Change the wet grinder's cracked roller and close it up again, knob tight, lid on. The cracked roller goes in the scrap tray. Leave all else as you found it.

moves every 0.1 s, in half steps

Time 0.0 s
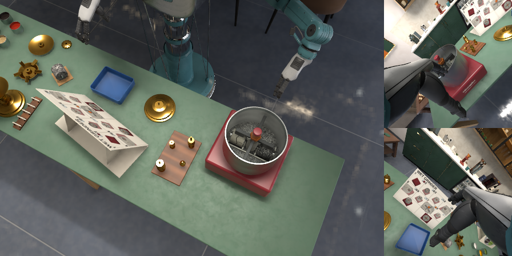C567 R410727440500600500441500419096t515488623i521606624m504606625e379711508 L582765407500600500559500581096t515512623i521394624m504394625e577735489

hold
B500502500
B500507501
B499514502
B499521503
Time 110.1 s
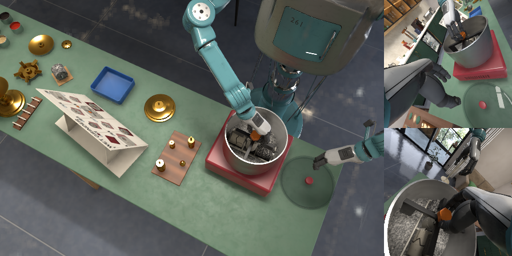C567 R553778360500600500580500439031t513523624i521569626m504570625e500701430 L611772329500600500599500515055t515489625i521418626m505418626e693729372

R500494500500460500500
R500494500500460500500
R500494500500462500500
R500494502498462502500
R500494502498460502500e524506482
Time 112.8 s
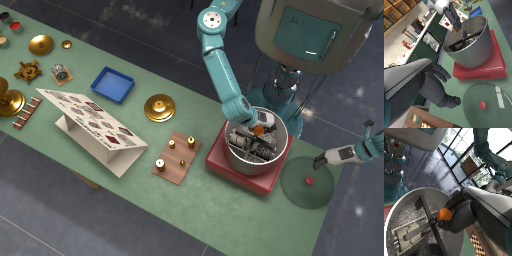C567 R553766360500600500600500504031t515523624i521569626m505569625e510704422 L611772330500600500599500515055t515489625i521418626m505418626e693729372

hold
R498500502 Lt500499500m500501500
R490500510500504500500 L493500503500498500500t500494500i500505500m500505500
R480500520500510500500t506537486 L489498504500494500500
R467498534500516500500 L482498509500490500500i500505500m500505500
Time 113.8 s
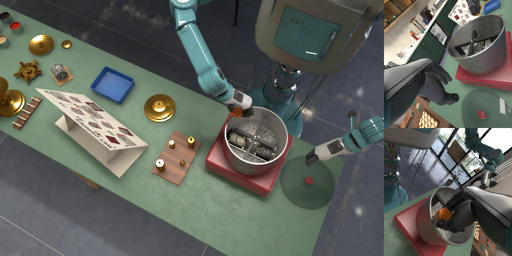C567 R534766380500600500596500473031t517523624i521569626m505569625e488700445 L602770334500600500594500535035t515478624i521429625m505428625e690731371

R430500576500534498500 L466496518500478500500
R429500572500534500500t502537486 L466496518500478500500i500498500m500499500
R429500572502534500500e468486602 L466496518498478500500
R431500570502534500500e476486603 L466494518498478500500
R437514563500534500500e483490595 L466496518500478500500
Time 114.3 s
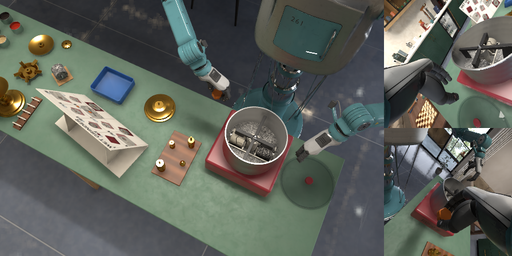C567 R516766399500600500583500445031t517523624i521569626m505569625e477698473 L593769339500600500585500553036t515479625i521428625m504427625e683735371

R446530555500532500500 L466496518500480500500
R455546542502526500500 L464496515500480500500
R465560534502518500500 L466496516500478500500
R477578522500514500500 L466496516500478500500
R489590512500512500500 L466494516500478500500
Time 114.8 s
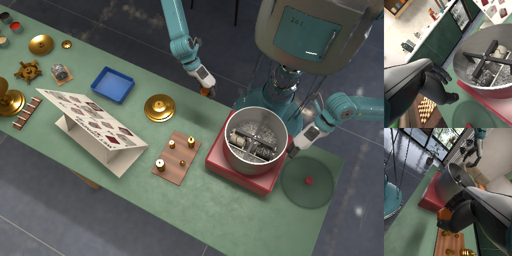C567 R507781408500600500571500430031t517523624i521569626m505569625e477701486 L584768343500600500573500568036t515479625i521428625m504427625e673740371

R497600504500512500500t501537486 L464494517500478500500
R500604500500512500500 L464496519500478500500
R500606498500512500500e511544467 L464500519500480500500
R502606498500512502500e515548466 L464506519500480500500
R502606500500512502500e520556471 L459512520498480500500
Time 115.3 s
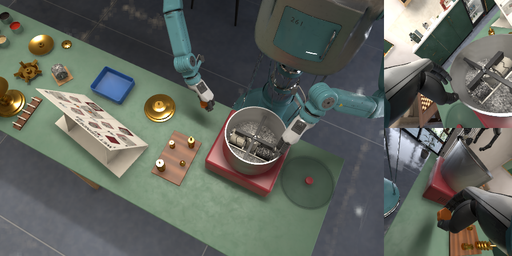C567 R507809408500600501563500422031t516523624i521569625m505569625e479712479 L575768348500600500559500581036t515479625i521428625m504427625e660743372

R504602503500512500500e524564480 L457520522498482500500
R500592502498512500500e525562485 L459522520500486500500
R498578500498510502500e526558491 L466524520500490500500
R498562500500508502500 L470520517500492500500
R500552502500506502500 L475516515500492500500
